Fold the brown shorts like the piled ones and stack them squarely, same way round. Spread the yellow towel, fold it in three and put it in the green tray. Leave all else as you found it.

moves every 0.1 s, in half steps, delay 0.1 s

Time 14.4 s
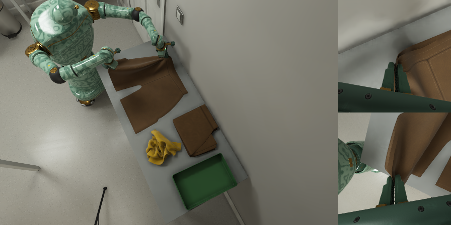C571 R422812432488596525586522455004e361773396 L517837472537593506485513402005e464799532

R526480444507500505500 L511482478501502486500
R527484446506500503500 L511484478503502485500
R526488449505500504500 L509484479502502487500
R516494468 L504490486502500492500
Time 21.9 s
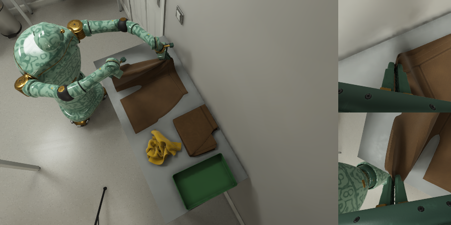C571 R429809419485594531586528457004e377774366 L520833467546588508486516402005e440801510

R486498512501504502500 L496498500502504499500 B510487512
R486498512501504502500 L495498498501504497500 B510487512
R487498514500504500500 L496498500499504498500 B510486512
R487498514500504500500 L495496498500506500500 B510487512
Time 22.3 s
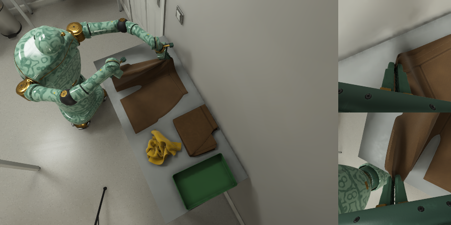C571 R429809420484594531586528457004e381775360 L519833468547588508486516402005e439801509

R486498512500504500500 B511487512
R487498514500504500500 L496500500500504500500 B511487511
R488500511500504500500 L495500498500504500500 B510487511
R486498512500506500500 L495496498500504500500 B509487511
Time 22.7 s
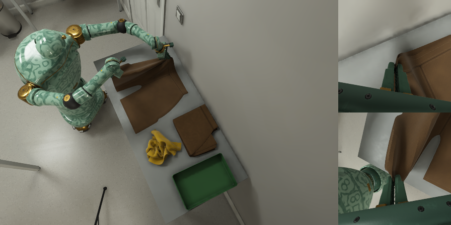C571 R429809420484594531586528457004e386775355 L520833467546588508486516402005e438801508

R486498512 L496496500500504500500 B509488511
R488498511500504500500 L496498500500504500500 B510489511
R491498512 L496500500500504500500 B509489510
R490498510500504500500 L497498499500504500500 B508489509
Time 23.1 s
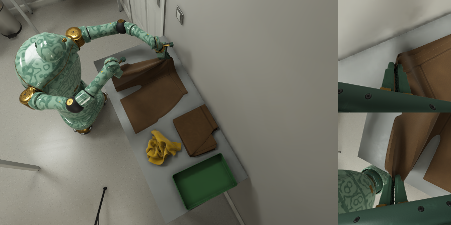C571 R429809420485594531586528457004e391776351 L520833468546588508486516402005e437801507

R487498510 L495496498 B508490509
R489498509500502500500 L495498498501502497500 B507491508
R493500511501502502500 L497500502502504499500 B506492507
R492498509 L497498502500504500500 B506493507
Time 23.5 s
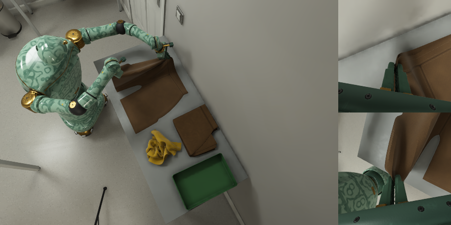C571 R429809420484594530586528457004e394776348 L519833468547588508487516402005e436802506

R492498507500502500500 L497496499 B505493506
R494498506 B505494505
R493498504500502500500 L497498499500502500500 B504495504
R495498503500502500500 L497498499 B503496503
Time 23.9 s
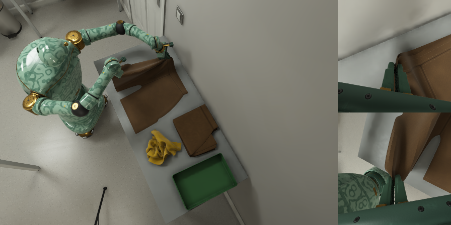C571 R429809420484594531586528458004e397776347 L520833468546588508487516402005e436802505

R495498503 B502497503
hold
B501499501
R495498498500502500500 L501498493502502499500
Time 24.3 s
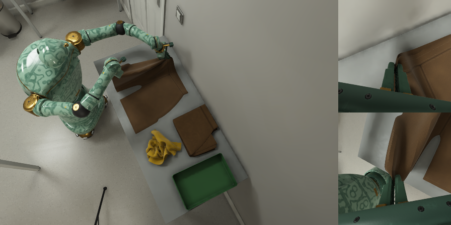C571 R429809420484594531586528458004e397776346 L519833468546588508487516402005e436802505

L500500491 B501499500
R496498500500502500500 L496498498 B502499501
R493498504 L495498503 B503498501
R492500507 L494498506 B504498501
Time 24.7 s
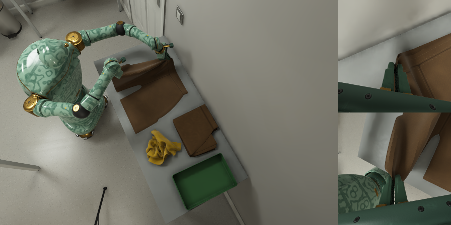C571 R429809419485594531585528456004e398776345 L520833467546588508486517402005e436802504

R491500505 L492498502500502500500 B504497502
R491498508 L493498504 B505496503
R486496508500502500500 L491498505 B507496503
R487498510 L490498506 B507495503
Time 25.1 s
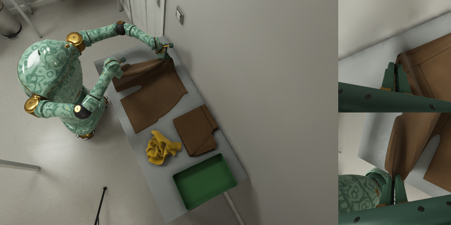C571 R429809419485594530586528457004e400777343 L519833467546588508486516402005e437802505

R487500510 L490500506500502500500 B508494503
R484498512 L487496505 B509494503
R484498512500502500500 L488496507 B509494504
R482498513 L486498508500502500500 B510493504
